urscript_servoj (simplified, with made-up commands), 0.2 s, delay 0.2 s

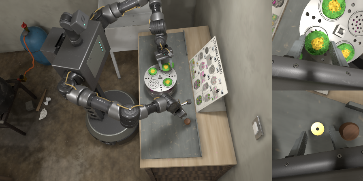R joints 88 16 -109 66 -50 4 -83, 684 -117 55, 25 26 -93, 72 -69 0, 52. L joints 109 30 -109 112 -56 3 -65, 531 120 200, 18 -30 -94, -85 -52 0, 57. Torso joints 731. Camera 744 -729 1506, -24 43 -87, 96 26 -14
right: servoj([1.5378, 0.2746, -1.9080, 1.1520, -0.8741, 0.0694, -1.4450])
right: rq_move(135)
left: servoj([1.9061, 0.5184, -1.9045, 1.9595, -0.9762, 0.0584, -1.1320])
left: rq_move(123)
set_torso([0.731])

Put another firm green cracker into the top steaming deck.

right: servoj([1.5377, 0.2742, -1.9080, 1.1511, -0.8738, 0.0697, -1.4451])
left: servoj([1.9017, 0.5047, -1.9014, 1.9409, -0.9739, 0.0592, -1.1350])
left: rq_move(137)
